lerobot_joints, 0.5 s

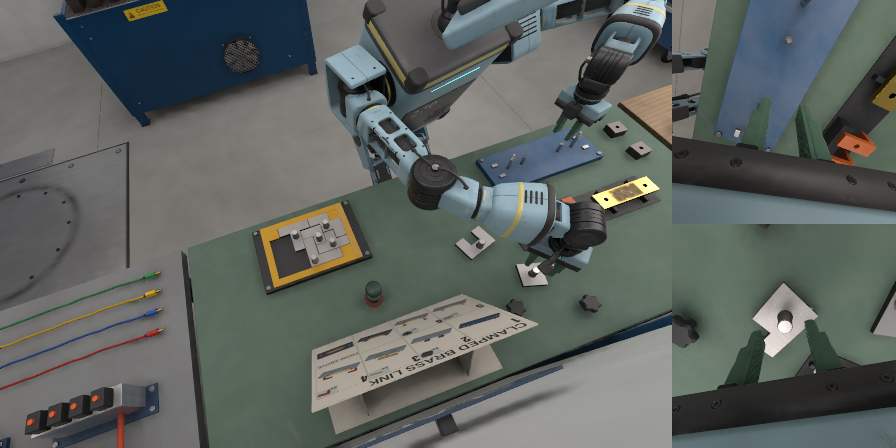R joints 114 8 -91 51 -91 88 -74, 642 -81 922, 1 0 -100, -89 -46 -1, 46. L joints -35 127 68 127 -75 82 -20, 393 225 1006, 0 0 -100, 100 0 0, 28. Torso joints 418. Base. Camera 712 -628 1754, -48 18 -86, 50 86 -10
{"right_j1.pos": 113.9, "right_j2.pos": 8.0, "right_j3.pos": -91.0, "right_j4.pos": 50.6, "right_j5.pos": -90.6, "right_j6.pos": 87.5, "right_j7.pos": -74.4, "right_grip.pos": 41, "left_j1.pos": -35.0, "left_j2.pos": 127.0, "left_j3.pos": 68.2, "left_j4.pos": 127.1, "left_j5.pos": -74.6, "left_j6.pos": 81.8, "left_j7.pos": -20.4, "left_grip.pos": 26, "t1.pos": 418.0, "forward.pos": 0.0, "left.pos": 0.0, "turn_left.pos": 0.0}

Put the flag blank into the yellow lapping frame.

{"right_j1.pos": 112.5, "right_j2.pos": 8.2, "right_j3.pos": -91.4, "right_j4.pos": 50.5, "right_j5.pos": -91.2, "right_j6.pos": 86.1, "right_j7.pos": -74.7, "right_grip.pos": 41, "left_j1.pos": -35.1, "left_j2.pos": 127.1, "left_j3.pos": 68.3, "left_j4.pos": 127.0, "left_j5.pos": -74.5, "left_j6.pos": 81.8, "left_j7.pos": -20.4, "left_grip.pos": 26, "t1.pos": 417.9, "forward.pos": 0.0, "left.pos": -0.2, "turn_left.pos": 0.0}
